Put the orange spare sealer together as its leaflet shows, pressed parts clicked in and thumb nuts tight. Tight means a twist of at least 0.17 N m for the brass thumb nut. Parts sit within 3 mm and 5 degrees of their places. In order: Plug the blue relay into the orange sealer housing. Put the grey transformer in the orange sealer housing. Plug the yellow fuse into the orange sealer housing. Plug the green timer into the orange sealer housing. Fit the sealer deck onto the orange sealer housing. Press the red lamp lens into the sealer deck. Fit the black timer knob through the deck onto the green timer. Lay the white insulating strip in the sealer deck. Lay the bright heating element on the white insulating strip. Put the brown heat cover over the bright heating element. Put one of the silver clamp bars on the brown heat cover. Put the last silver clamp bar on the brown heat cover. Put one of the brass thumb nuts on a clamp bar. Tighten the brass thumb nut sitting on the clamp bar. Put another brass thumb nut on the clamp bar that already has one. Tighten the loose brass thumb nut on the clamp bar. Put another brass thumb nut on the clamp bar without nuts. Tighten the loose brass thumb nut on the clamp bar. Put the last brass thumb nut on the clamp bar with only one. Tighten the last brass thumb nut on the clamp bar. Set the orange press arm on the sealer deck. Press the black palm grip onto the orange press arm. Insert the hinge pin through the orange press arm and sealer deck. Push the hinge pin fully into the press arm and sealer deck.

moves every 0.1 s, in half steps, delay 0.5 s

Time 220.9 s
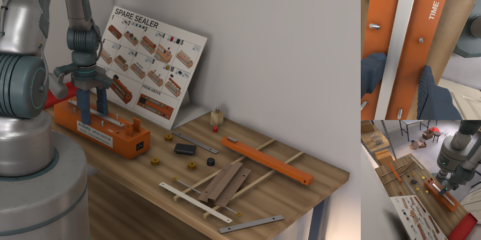C528 R437704635500600499434500425049e429553596

R475498515
R478498512503500500500
R483498511
hold
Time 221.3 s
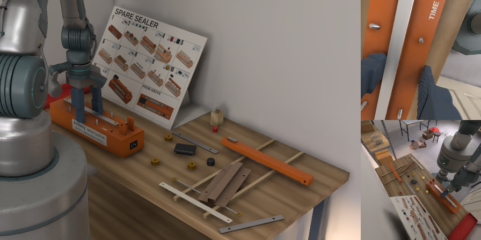C528 R432704638500600499432500427049e426554597

hold
R491498505
hold
hold
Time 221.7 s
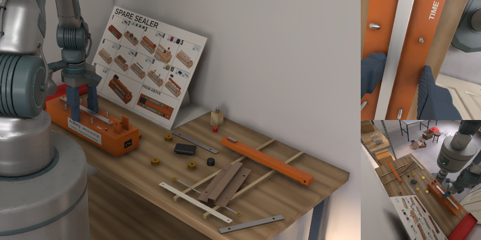C528 R429704639501600499431500427049e424554598

R494498503
R497498500501500501514
R497498500501500501508
R497496497
hold
R502496496503500500500
R500498497
hold
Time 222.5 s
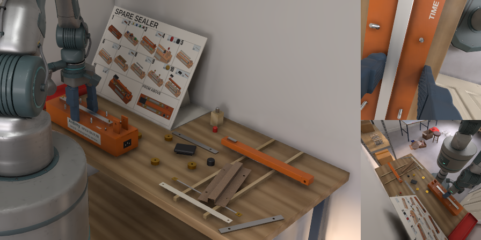C528 R429704639500600499431499428050e424554598

hold
R500484497
R500470497
R499454496
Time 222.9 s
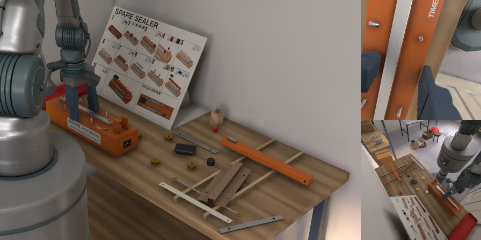C528 R429704639500600500431500427057e424554598

R502446496500500500503
R511440495
R527442494499504501493
R553458489497508503500
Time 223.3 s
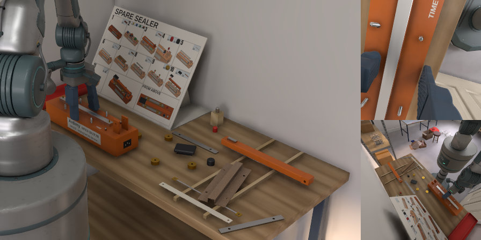C528 R429702639500600500431500427057e424552596

R577476487496512504485
R590492483494514506500
R594496481495514506495
R594496480496514505500
